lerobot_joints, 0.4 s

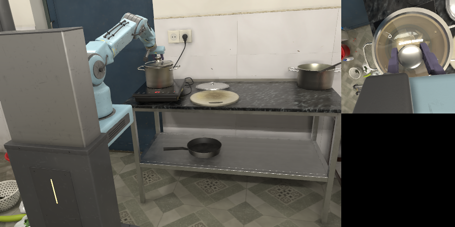R joints 7 68 26 45 -48 42 8, 877 12 658, 59 0 -81, 0 -100 0, 42. Torso joints 586. Base. Camera -830 -574 961, 90 27 -36, 26 -96 -7
{"j1.pos": 7.5, "j2.pos": 68.2, "j3.pos": 25.8, "j4.pos": 44.7, "j5.pos": -47.8, "j6.pos": 42.0, "j7.pos": 7.9, "grip.pos": 58, "t1.pos": 585.7, "forward.pos": 0.0, "left.pos": 0.0, "turn_left.pos": 0.0}

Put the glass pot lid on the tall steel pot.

{"j1.pos": 7.4, "j2.pos": 68.4, "j3.pos": 25.3, "j4.pos": 45.7, "j5.pos": -47.9, "j6.pos": 40.7, "j7.pos": 9.0, "grip.pos": 45, "t1.pos": 585.8, "forward.pos": 0.0, "left.pos": -0.1, "turn_left.pos": 0.0}
